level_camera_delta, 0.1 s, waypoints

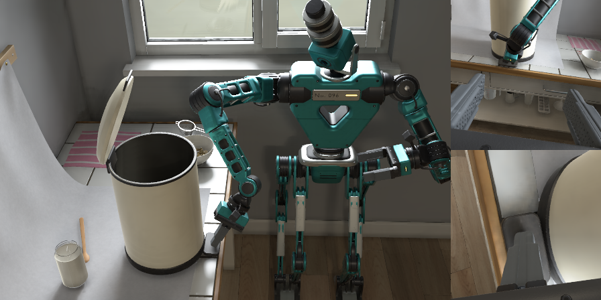R -85 1228 1244, -54 79 -30, -84 -54 10, 0. L 367 1017 1322, -98 21 1, 3 7 100, 94. Camera 2060, -3 58 82, 100 4 0

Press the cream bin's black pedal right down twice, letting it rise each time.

R500494501500500498500 L499500499
